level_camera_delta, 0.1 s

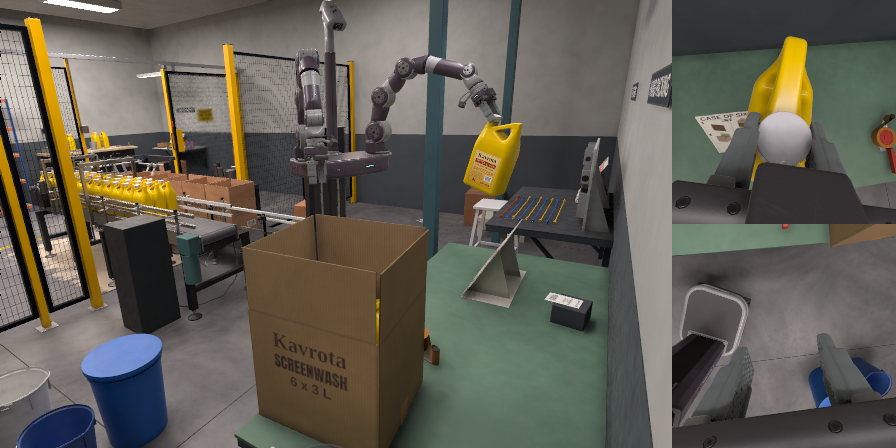R -77 264 1461, 2 99 -13, -47 -11 -87, 60. L 637 69 1640, 38 81 -44, -77 1 -64, 44. Base. Camera 806, -1 29 96, 100 3 0

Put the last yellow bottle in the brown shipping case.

R498500501500500500500 L460475462498507499490 B500500500
